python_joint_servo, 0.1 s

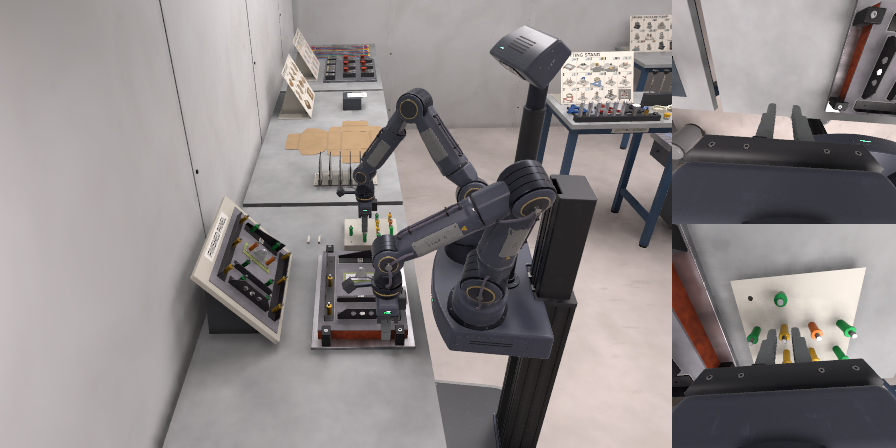R joints 1 36 -26 107 -7 32 -24, 421 -346 908, 0 0 -100, 13 -99 0, 21. L joints -14 -5 -33 121 -26 60 1, 299 356 1074, 0 0 -100, 13 -99 0, 22. Torso joints 591. Base. Camera 255 1279 1966, 14 -83 -54, -99 -15 -3
right.servo_j([0.026, 0.633, -0.452, 1.865, -0.114, 0.560, -0.419])
right.gripper.move(0.021)
left.servo_j([-0.239, -0.090, -0.568, 2.103, -0.445, 1.041, 0.012])
left.gripper.move(0.022)
torso.move(0.591)
base.move(0.000, 0.000, 0.000)

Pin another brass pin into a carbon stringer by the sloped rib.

right.servo_j([0.026, 0.632, -0.453, 1.865, -0.115, 0.561, -0.420])
right.gripper.move(0.000)
